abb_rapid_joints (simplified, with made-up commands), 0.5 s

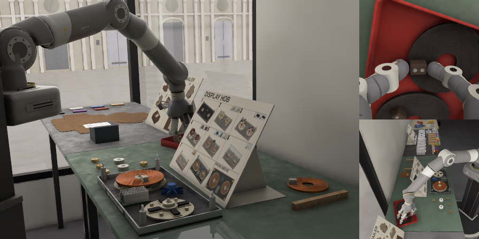R joints 12 69 0 62 -12 49 -20, 777 -148 883, 12 -2 -99, 99 -10 12, 24, tips 0 -26 174, 30 95 176, 0 21 177, -30 95 176. Torso joints 896. Base. Camera -724 -929 1292, 87 46 -19, 46 -89 -4
MoveAbsJ [11.9,69.0,-0.1,61.7,-12.0,49.4,-19.7], v10, fine, tool0;
g_MoveTo 24.2;
Set_thumb [0.0,-26.1,174.3];
Set_index [30.3,94.9,175.9];
Set_middle [0.0,21.3,177.2];
Set_ring [-30.3,94.8,176.0];
Set_torso [895.8];
Set_base [0.0,0.0,0.0];

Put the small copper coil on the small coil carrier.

MoveAbsJ [11.8,63.4,-0.3,65.4,-12.4,51.5,-20.0], v100, fine, tool0;
g_MoveTo 30.0;
Set_thumb [0.0,-27.4,175.4];
Set_index [30.3,123.3,158.0];
Set_middle [0.0,25.8,177.9];
Set_ring [-30.3,123.0,158.1];
